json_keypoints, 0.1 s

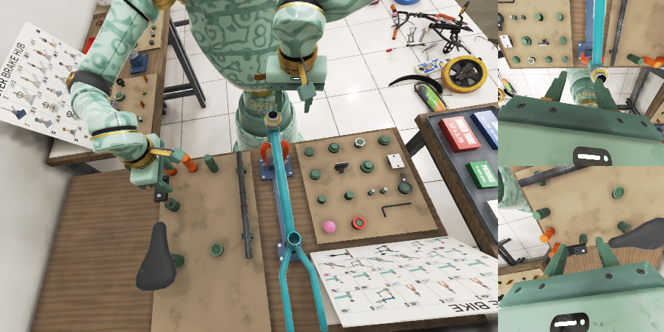R 494 -288 273, 0 0 -100, 100 1 0, 54. L 398 48 357, 1 -1 -100, -23 -97 1, 52. Base. Camera 746 -36 787, -44 -7 -90, 10 99 -13
{"right": {"points": [494.5, -288.2, 393.4, 457.4, -288.3, 273.5, 531.1, -287.9, 273.3]}, "left": {"points": [397.6, 49.1, 476.7, 390.0, 13.3, 357.0, 406.5, 82.9, 356.4]}, "base": [0.0, 0.0, 0.000]}

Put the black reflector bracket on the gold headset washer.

{"right": {"points": [494.7, -287.9, 393.3, 457.6, -288.1, 273.4, 531.3, -287.7, 273.2]}, "left": {"points": [416.0, 99.9, 470.2, 408.8, 64.8, 350.2, 423.5, 134.8, 350.2]}}
